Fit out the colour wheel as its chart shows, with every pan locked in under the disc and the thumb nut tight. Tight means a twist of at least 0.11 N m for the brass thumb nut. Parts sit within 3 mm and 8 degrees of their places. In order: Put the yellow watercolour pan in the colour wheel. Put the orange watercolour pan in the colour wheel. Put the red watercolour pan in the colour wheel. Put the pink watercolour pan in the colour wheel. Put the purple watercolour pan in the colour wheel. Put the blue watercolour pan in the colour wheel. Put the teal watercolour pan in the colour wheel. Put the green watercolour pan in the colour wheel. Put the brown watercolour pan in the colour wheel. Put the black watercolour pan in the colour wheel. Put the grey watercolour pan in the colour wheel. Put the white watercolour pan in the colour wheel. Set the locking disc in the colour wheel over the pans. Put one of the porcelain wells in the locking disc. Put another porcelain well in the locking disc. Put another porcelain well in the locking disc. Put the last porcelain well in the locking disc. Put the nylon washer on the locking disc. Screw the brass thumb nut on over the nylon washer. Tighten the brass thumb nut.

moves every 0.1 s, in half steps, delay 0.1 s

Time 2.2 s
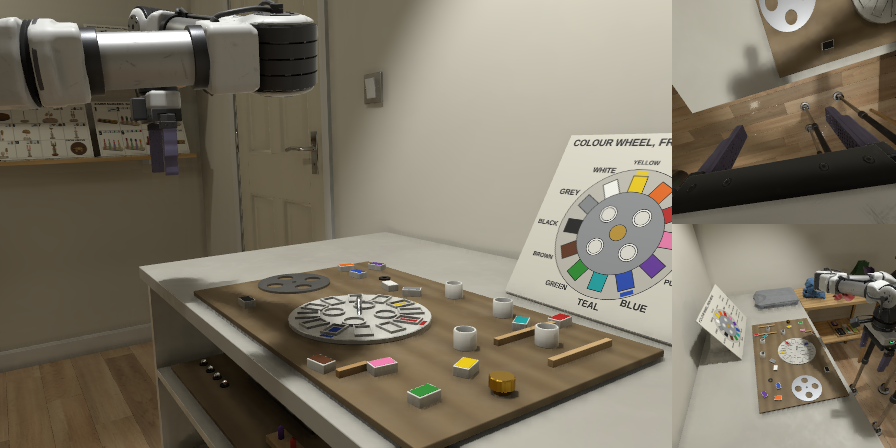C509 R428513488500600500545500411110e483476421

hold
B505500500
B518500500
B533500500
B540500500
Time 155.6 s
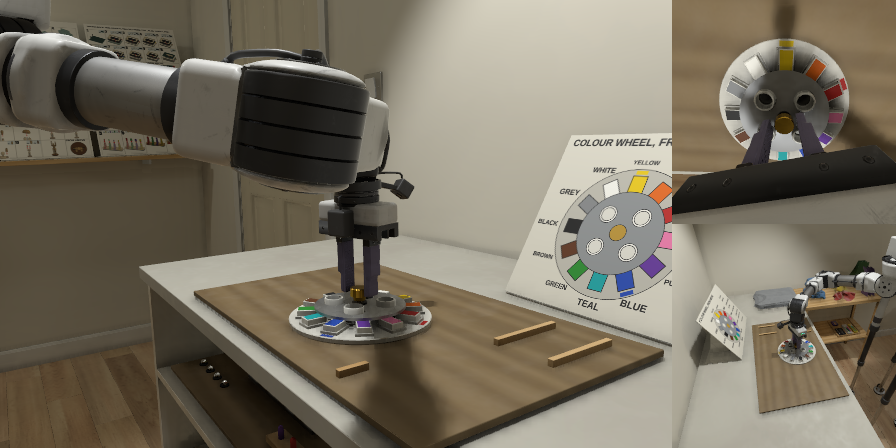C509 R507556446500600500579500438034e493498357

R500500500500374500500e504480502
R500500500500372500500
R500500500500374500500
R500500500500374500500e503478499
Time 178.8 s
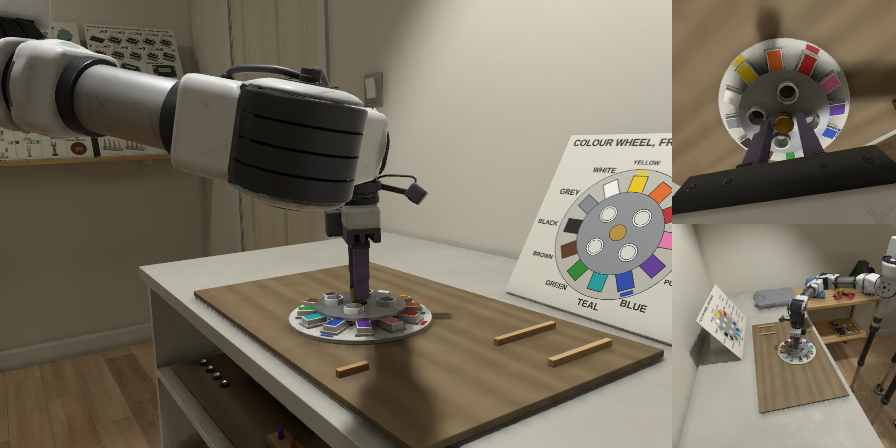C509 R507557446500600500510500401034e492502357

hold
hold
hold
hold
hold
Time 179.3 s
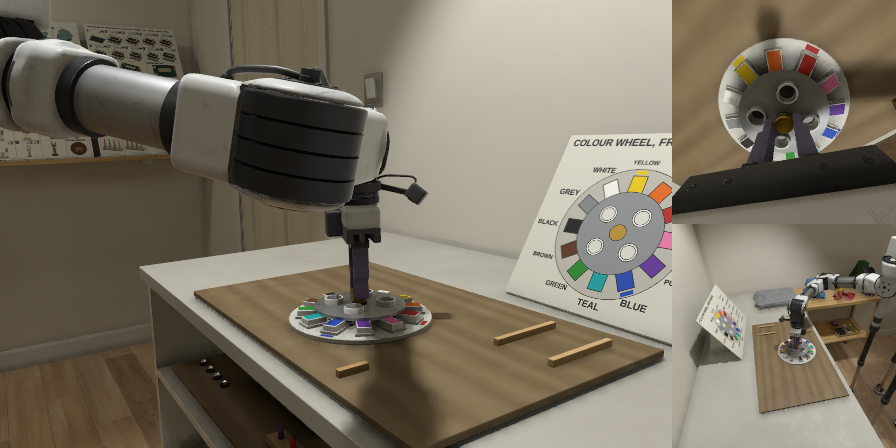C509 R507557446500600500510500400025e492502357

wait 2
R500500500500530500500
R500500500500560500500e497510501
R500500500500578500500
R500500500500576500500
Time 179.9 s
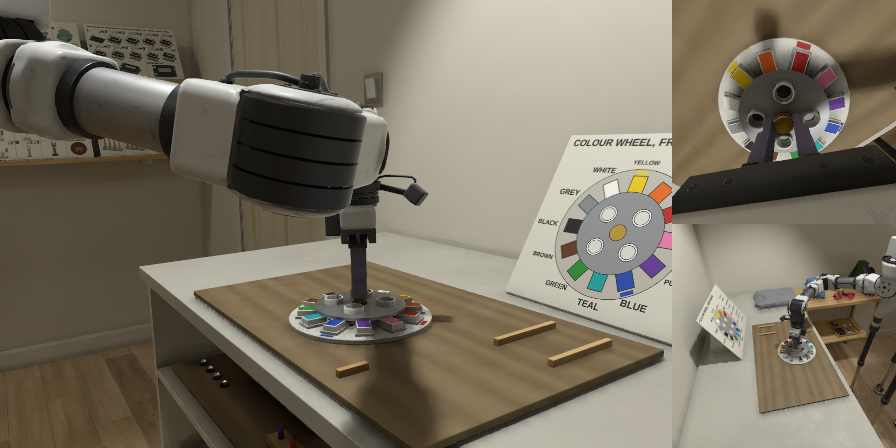C509 R507557446500600500491500400025e492503357

R500502500500558500500
R500502500500540500500e498506499
R500500500500530500500
R500500500500528500500
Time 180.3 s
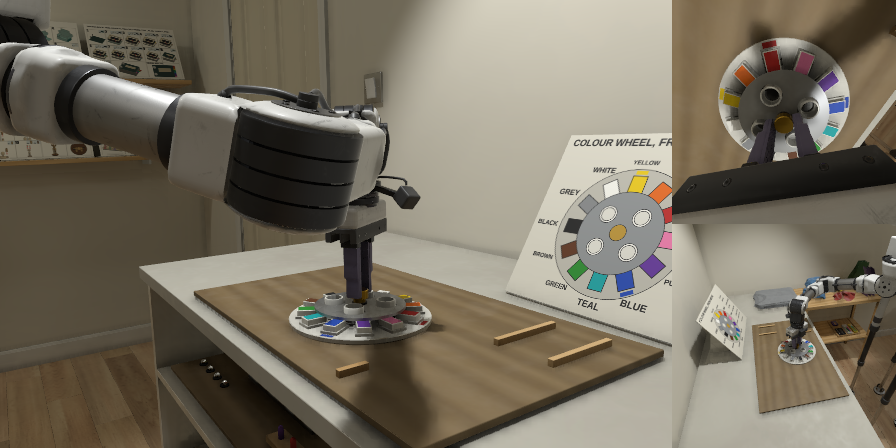C509 R507557446500600500452500412025e491506358

R500500500500526500500
R500500500500528500500
R500500500500546500500
R500500500500562500500e497512501
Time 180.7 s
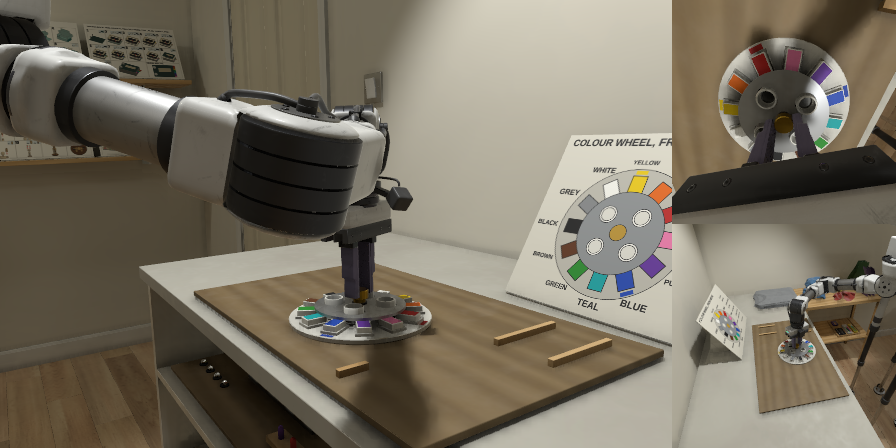C509 R507557446500600500437500422025e491507358

R502500501500556500500
R500500500500536500500
R500500500500522500500
R500502500501520498500
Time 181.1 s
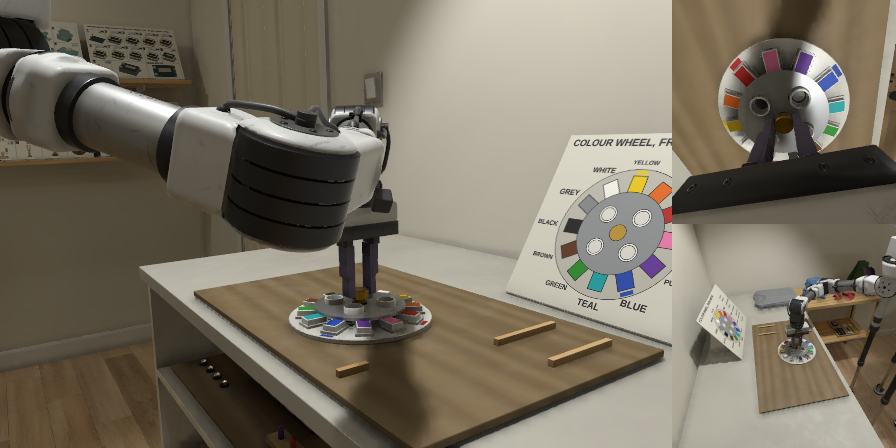C509 R507557446500600499415499448025e491509359

R500502500500520500500
R500500500500520500500
R500500500500518500500
R500500500500516500500
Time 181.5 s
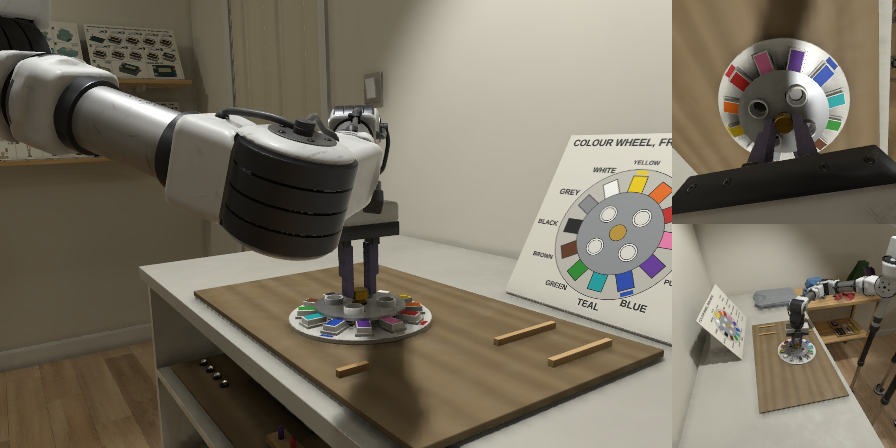C509 R507557446500600500409500459025e490511359

R500500500500516500500
R500500500500516500500
R500500500500514500500
R500500500500514500500
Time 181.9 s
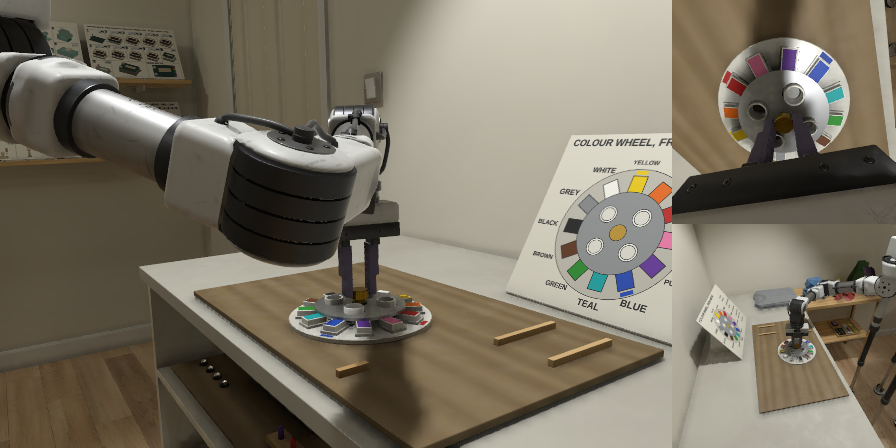C509 R507557446500600500405500469025e490512359

R500500500500518500500e500500500
R500500500500520500500
R500500500500514500500
hold
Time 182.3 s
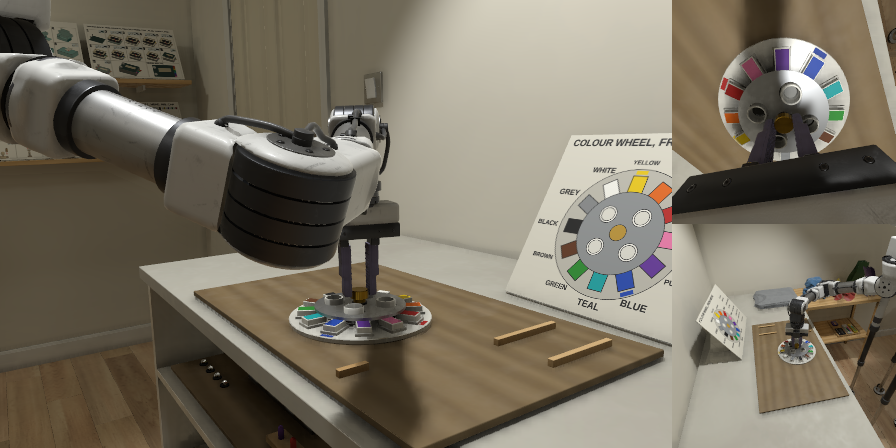C509 R507557446500600500402500480025e490512359

hold
R500500500500502500515
R500500500500502500509
hold
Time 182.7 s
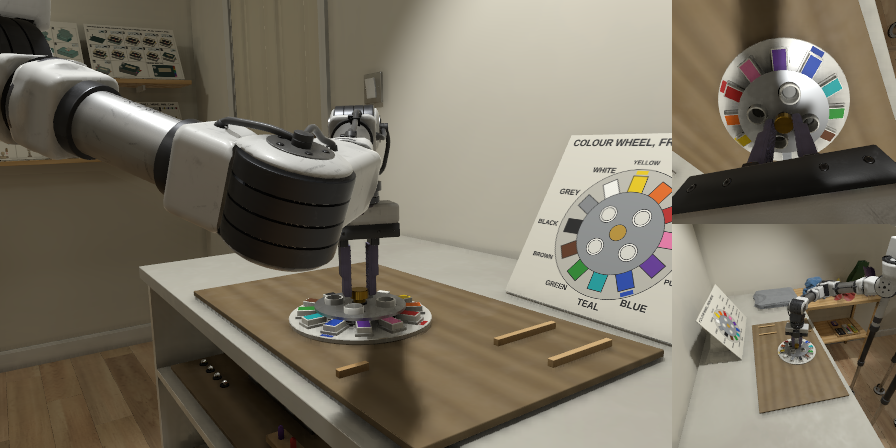C509 R507557446500600500401500483027e490513359

hold
hold
hold
R500500500500496500500
R500500500500478500500
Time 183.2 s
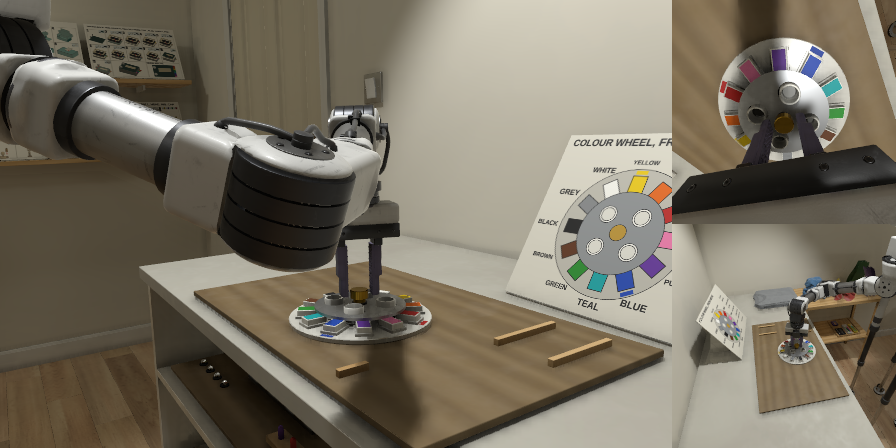C509 R507557446500600500401500483034e490513359

R500500500500454500500
R500500500500426500500e507476494
R500500500500406500500
R500500500500396500500e508468493
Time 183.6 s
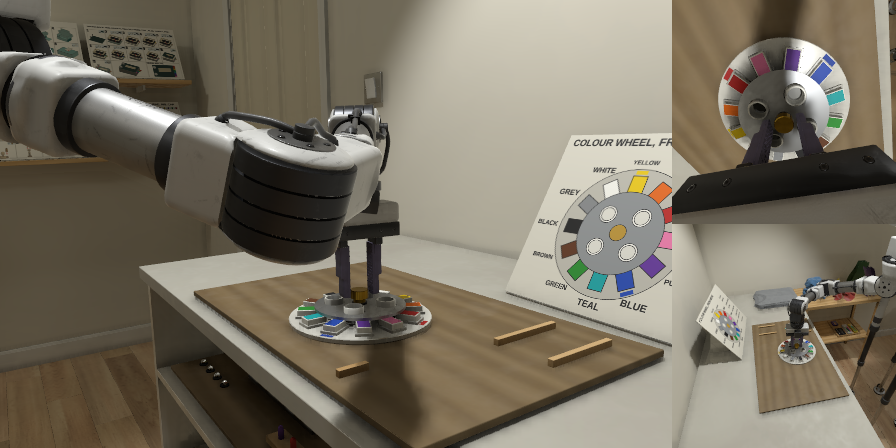C509 R507557446500600500410500456034e490510359

R500500500500394500500
R500500500500394500500
R500500500500398500500e506474496
R500500500500412500500
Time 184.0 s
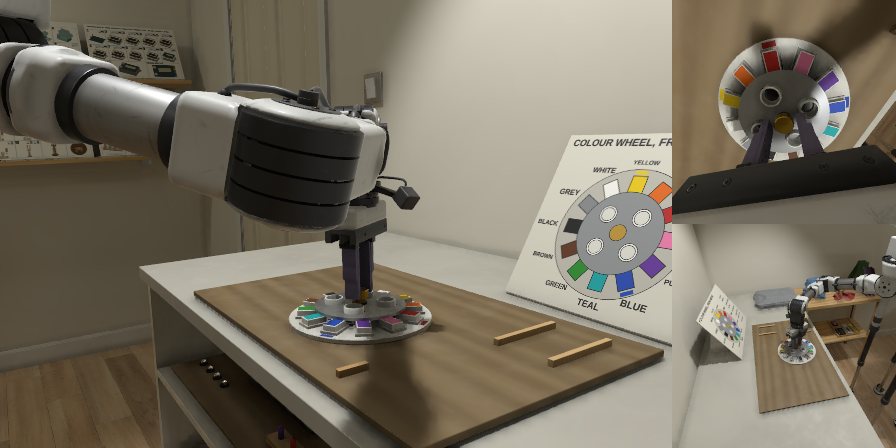C509 R507557446500600500462500407034e492505358

R500500500500432500466
R500500500500462500500
hold
hold
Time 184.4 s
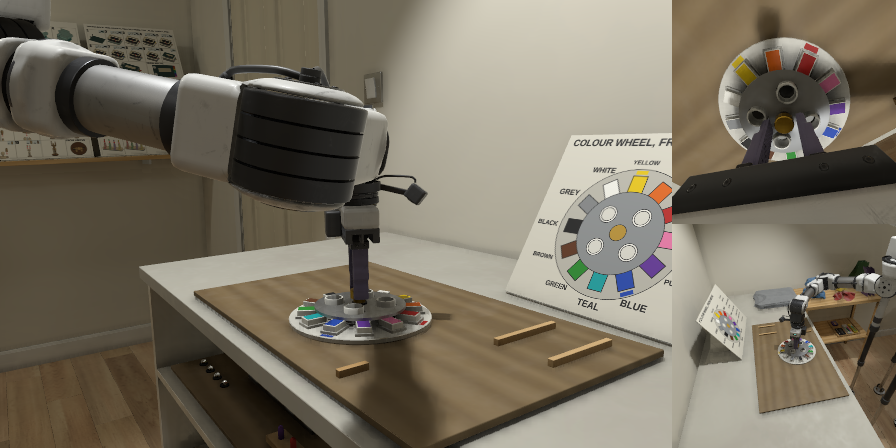C509 R507557446500600500509500400034e492502357

hold
hold
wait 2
R500500500500530500500
R500500500500560500500e498510504
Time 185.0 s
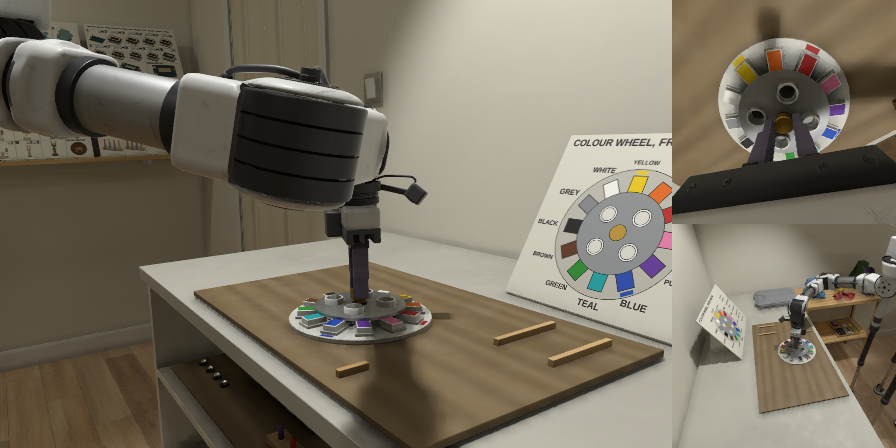C509 R507557446501600500510500401025e492502357

R500500500500578500500
R500500500500576500500
R500500500502558501500e496514500
R500500500502540501500
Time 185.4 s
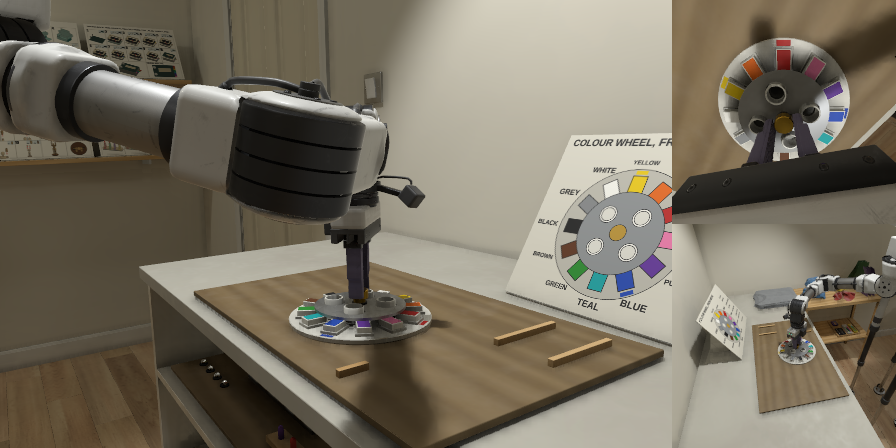C509 R507557446500600500466500406025e492505358

R502500501500530500500
R500500500500528500500
R500500500500528500500
R499500502500530500500
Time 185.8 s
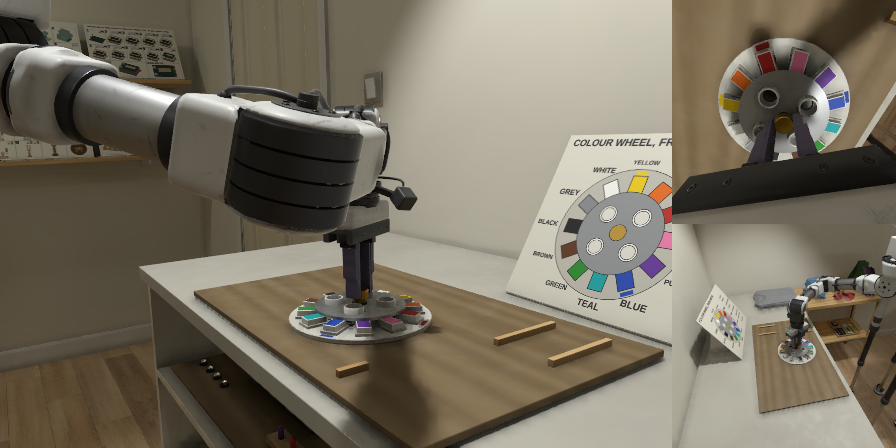C509 R507557446500600500444500417025e491506358

R500500500500546500500e498508504
R500500500500564500500
R500500500500568500500
R500502500500560500500
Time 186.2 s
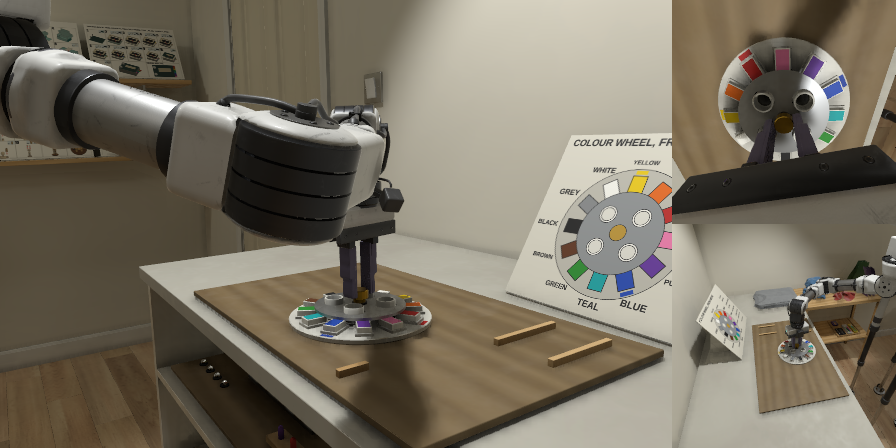C509 R507557446500600500422500437025e491508358

R500502500500542500500e497508501
R500502500500528500500
R500500500500518500500
R500500500500514500500
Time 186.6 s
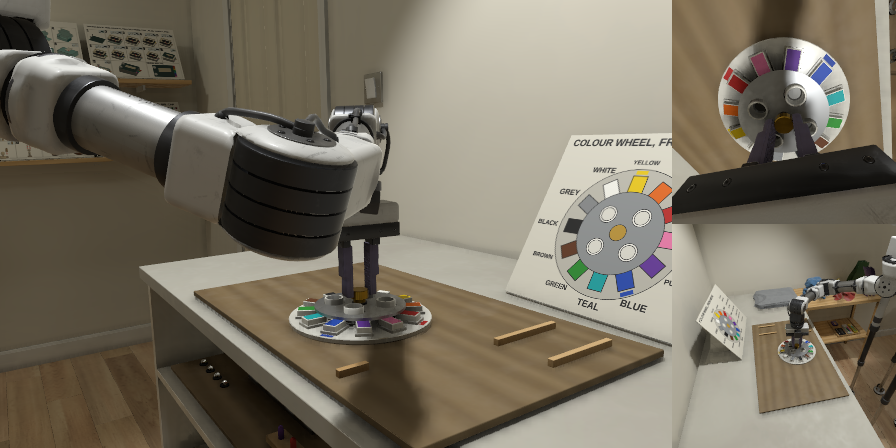C509 R507557446500600500407500464025e490511359

R500500500500514500500
R500500500500516500500
R500500500500518500500
R500500500500520500500
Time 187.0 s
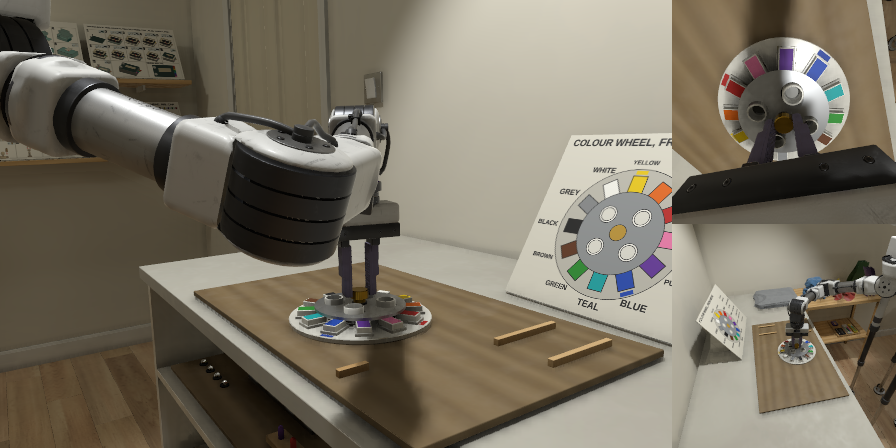C509 R507557446500600500404500474025e490512359

hold
R500500500500506500500
hold
hold
